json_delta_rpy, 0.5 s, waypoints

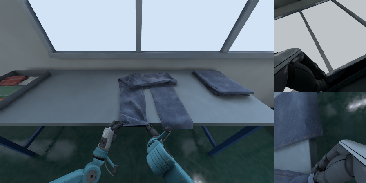R 458 -62 8, 89 41 -21, 4 -53 -85, 0, tips 13 40 125, 22 47 125, 2 49 125. L 459 97 24, 85 -40 -34, -37 -1 -93, 0, tips 14 -40 125, 22 -49 125, 5 -47 125. Base. Head 0 40. Camera 188 0 490, 77 0 -64, 0 -100 0

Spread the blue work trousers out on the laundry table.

{"right": {"position": {"x": -1.3, "y": -3.0, "z": -1.2}, "rotation": {"roll": -0.1, "pitch": 0.2, "yaw": 0.0}, "thumb": {"thumb_x": 6.2, "thumb_y": 31.6, "thumb_z": -14.4}, "index": {"index_x": -3.9, "index_y": -19.6, "index_z": -9.9}, "middle": {"middle_x": 3.0, "middle_y": -10.0, "middle_z": -5.6}}, "left": {"position": {"x": -0.3, "y": 1.9, "z": -1.2}, "rotation": {"roll": 0.1, "pitch": 0.2, "yaw": 0.0}, "grip": 0.01, "thumb": {"thumb_x": 4.9, "thumb_y": -29.9, "thumb_z": -14.2}, "index": {"index_x": -3.7, "index_y": 19.6, "index_z": -9.5}, "middle": {"middle_x": -0.5, "middle_y": 8.6, "middle_z": -4.8}}}
